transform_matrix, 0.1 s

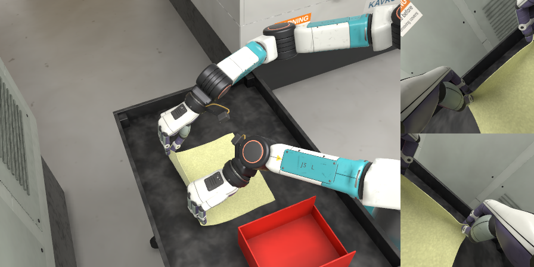R 739 -232 900, 22 1 -98, 97 6 22, 0, tips 18 51 120, 20 63 122, 4 47 122, -12 50 119, -28 52 107. L 740 -26 901, 22 -1 -97, -97 7 -22, 0, tips 15 -44 122, 21 -54 121, 3 -48 123, -12 -48 119, -28 -50 106. Camera 853 438 1698, -19 -64 -74, -93 36 -8
right matrix: -0.064 0.973 0.221 0.739 0.998 0.063 0.013 -0.232 -0.001 0.222 -0.975 0.900; gripper: 0.000; thumb: 0.018 0.051 0.120; index: 0.020 0.063 0.122; middle: 0.004 0.047 0.122; ring: -0.012 0.050 0.119; little: -0.028 0.052 0.107
left matrix: -0.073 -0.972 0.223 0.740 -0.997 0.072 -0.013 -0.026 -0.004 -0.224 -0.975 0.901; gripper: 0.000; thumb: 0.015 -0.044 0.122; index: 0.021 -0.054 0.121; middle: 0.003 -0.048 0.123; ring: -0.012 -0.048 0.119; little: -0.028 -0.050 0.106

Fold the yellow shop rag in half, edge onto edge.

right matrix: -0.063 0.974 0.215 0.758 0.998 0.062 0.014 -0.232 0.000 0.216 -0.976 0.887; thumb: 0.018 0.066 0.112; index: 0.020 0.053 0.120; middle: 0.005 0.040 0.120; ring: -0.012 0.051 0.119
left matrix: -0.072 -0.974 0.214 0.760 -0.997 0.071 -0.014 -0.027 -0.002 -0.215 -0.977 0.888; thumb: 0.018 -0.066 0.111; index: 0.020 -0.042 0.116; middle: 0.005 -0.042 0.120
